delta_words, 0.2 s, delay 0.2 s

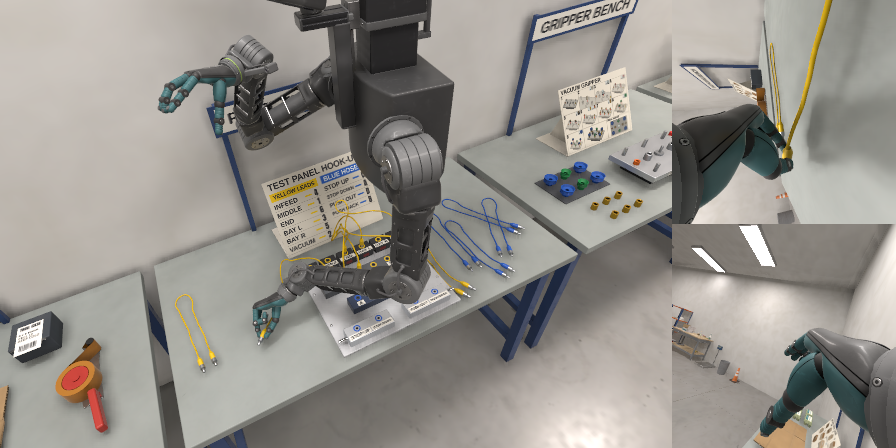R -323 373 751, -30 65 -70, -53 -72 -44, 96, tips 15 -12 123, 21 106 124, 4 106 125, -13 107 122. L -319 1063 672, -20 61 -76, 97 0 -26, 1, tips 14 -36 124, 17 -59 125, 7 -45 63, -10 -43 56. Base. Camera 1109, -6 68 73, 100 9 0

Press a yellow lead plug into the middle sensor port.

R right 0 L right 21 up 64 away 28 tipaway 11 cw 3 tipright 3 close 1t504480492i502521491m500500500r500500500
